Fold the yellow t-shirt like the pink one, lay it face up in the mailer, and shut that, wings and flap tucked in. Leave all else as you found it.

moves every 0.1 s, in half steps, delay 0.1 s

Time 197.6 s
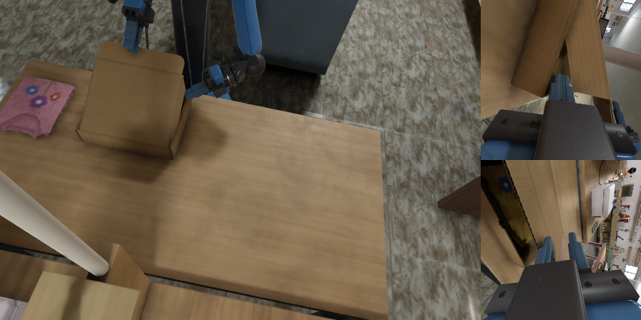C560 R439673435486554417491416447026e398643546 L477705422412534468468406488000e515645509

L489502498
L489502498
L490502497
L492500496
L494500495
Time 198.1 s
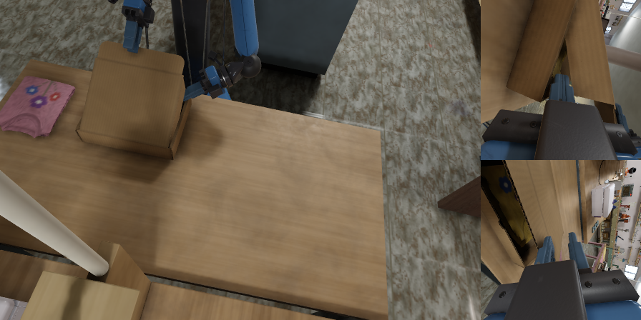C560 R439673435486554417491416447026e398643546 L474706422412534468468406488000e515645508

L494502495
L495502496
L498500497
L499500498
hold
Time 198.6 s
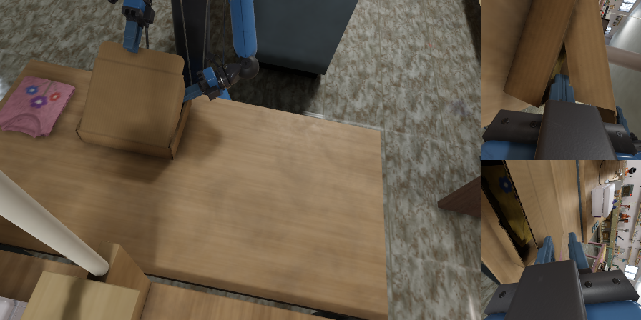C560 R439673435486554417491416447026e398643546 L473706420412534468468406488000e515645507

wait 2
L500500500
L500504500
L500506500
L500506500
L500506500
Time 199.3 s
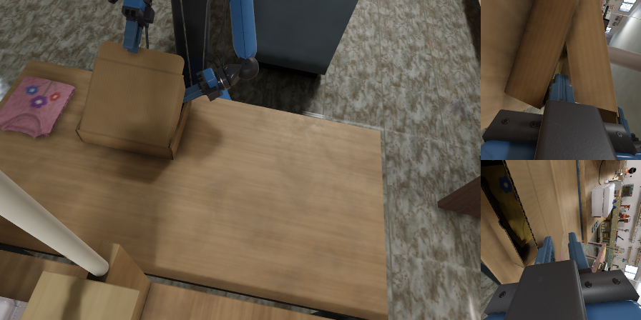C560 R439673435486554417491416447026e398643546 L473707420412534468468406488000e515645506

L500504500
L500504500
L500506500
L500506500502500499500
hold
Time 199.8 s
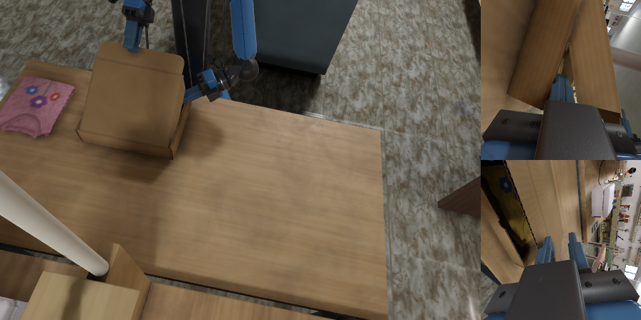C560 R439673435486554417491416447026e398643546 L473708420412534468468406489000e516644506

hold
R510498497500496497500
R524496495499492496500
R534494493498490494500
R543496491500488493503
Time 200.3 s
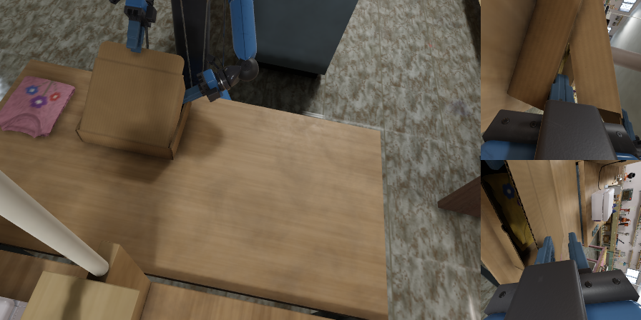C560 R444672434492554416491416447026e398643545 L473708420412534468468406489000e516645506

R551496488500486493500 L500506500
R560496487499482491500
R564498486499480491500
R564500486499482491500
R561500486499484491500
